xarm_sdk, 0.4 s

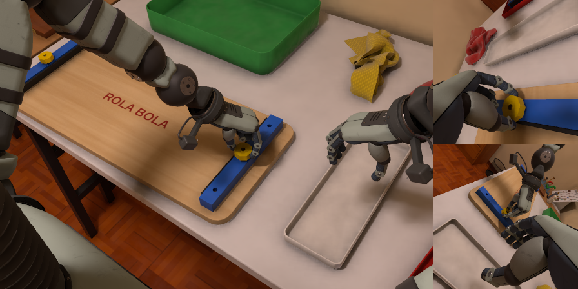R 488 -121 923, 0 0 -100, -2 100 0, 53, tips 12 6 104, 18 72 105, 3 72 105, -10 72 102. L 489 95 821, 2 -1 -100, -71 70 -2, 11, tips -2 -23 104, 26 -55 106, 5 -38 58, -9 -35 52. Base. Camera 39 -258 1485, 49 45 -75, 61 -79 -8
right.set_servo_cartesian([488.2, -120.8, 922.8, 179.7, -0.1, -178.9])
right.set_gripper_position(559)
right.move_thumb(12.1, 6.4, 104.2)
right.move_index(18.0, 72.1, 105.5)
right.move_middle(3.1, 72.0, 105.2)
right.move_ring(-10.4, 72.3, 102.4)
left.set_servo_cartesian([488.9, 95.4, 820.7, -178.7, 0.1, -134.7])
left.set_gripper_position(113)
left.move_thumb(-1.8, -23.2, 104.5)
left.move_index(25.8, -55.0, 105.8)
left.move_middle(5.1, -38.0, 57.9)
left.move_ring(-8.6, -34.9, 52.0)
base.move(0.0, 0.0, 0.0)

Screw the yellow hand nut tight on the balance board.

right.set_servo_cartesian([488.4, -120.8, 922.8, 179.8, -0.1, -178.9])
right.set_gripper_position(557)
right.move_thumb(12.2, 6.5, 104.2)
right.move_index(18.0, 72.0, 105.5)
right.move_middle(3.1, 71.9, 105.3)
right.move_ring(-10.4, 73.1, 101.5)
left.set_servo_cartesian([489.1, 95.1, 820.4, -178.8, 0.1, -134.7])
left.set_gripper_position(122)
left.move_thumb(-5.6, -21.7, 103.9)
left.move_index(29.0, -57.3, 105.9)
left.move_middle(5.1, -38.1, 57.3)
left.move_ring(-8.6, -34.9, 51.3)
